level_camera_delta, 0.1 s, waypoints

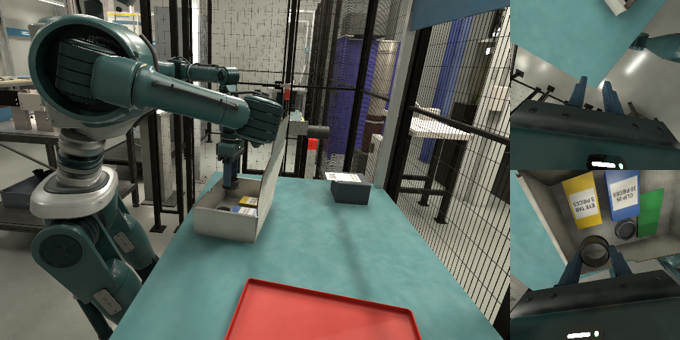R -59 350 887, -1 100 0, -27 0 -96, 49. L -87 260 1092, 1 100 1, -96 1 -27, 30. Base. Camera 442, 2 34 94, 100 -5 0

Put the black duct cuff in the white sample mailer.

R500558499500500500489 L501499500 B500500500
